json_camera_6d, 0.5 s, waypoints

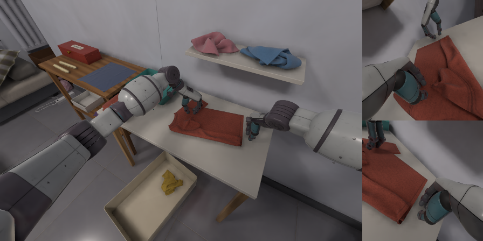R 344 72 751, -2 75 66, 21 -65 73, 14, tips 21 41 153, 30 75 155, 6 75 155. L 59 -55 865, 0 68 74, -100 6 -5, 15, tips 22 -40 153, 30 -75 154, 6 -76 155. Base. Head 12 48. Camera 1381, 0 -67 -74
{"right": {"position": [0.344, 0.072, 0.751], "rotation": [-0.978, -0.150, 0.146, 0.209, -0.647, 0.733], "gripper": 0.014, "thumb": [0.021, 0.041, 0.153], "index": [0.030, 0.075, 0.155], "middle": [0.006, 0.075, 0.155]}, "left": {"position": [0.059, -0.055, 0.865], "rotation": [0.082, 0.734, -0.674, -0.997, 0.063, -0.053], "gripper": 0.015, "thumb": [0.022, -0.040, 0.153], "index": [0.030, -0.075, 0.154], "middle": [0.006, -0.076, 0.155]}, "base": [0.000, 0.000, 0.000], "head": [0.209, 0.837]}

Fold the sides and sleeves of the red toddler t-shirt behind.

{"right": {"position": [0.344, 0.072, 0.751], "rotation": [-0.978, -0.150, 0.146, 0.209, -0.647, 0.733], "gripper": 0.014, "thumb": [0.021, 0.041, 0.153], "index": [0.030, 0.076, 0.155], "middle": [0.005, 0.075, 0.154]}, "left": {"position": [0.071, -0.098, 0.864], "rotation": [0.395, 0.682, -0.615, -0.919, 0.294, -0.263], "gripper": 0.015, "thumb": [0.022, -0.041, 0.153], "index": [0.030, -0.076, 0.155], "middle": [0.006, -0.075, 0.155]}, "base": [0.000, 0.000, 0.000], "head": [0.209, 0.838]}
